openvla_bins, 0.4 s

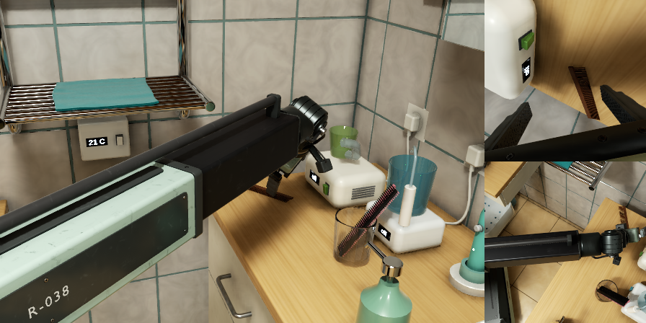R 105 26 1203, -7 43 90, -61 70 -38, 109. Camera 584, 3 -91 -41

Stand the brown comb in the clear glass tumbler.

111 153 137 60 114 167 252
